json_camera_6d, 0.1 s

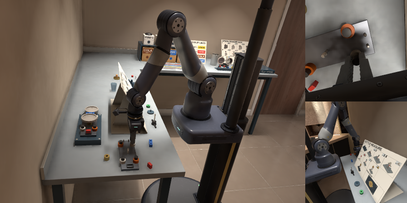R -95 182 1070, -11 90 42, -20 -44 88, 15. Base. Camera 676, 11 -90 -43
{"arm": {"position": [-0.095, 0.182, 1.070], "rotation": [-0.974, -0.010, -0.226, -0.199, -0.438, 0.877], "gripper": 0.015}, "base": [0.000, 0.000, 0.000]}

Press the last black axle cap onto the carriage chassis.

{"arm": {"position": [-0.096, 0.184, 1.070], "rotation": [-0.974, -0.011, -0.227, -0.199, -0.438, 0.877], "gripper": 0.000}, "base": [0.000, 0.000, 0.000]}
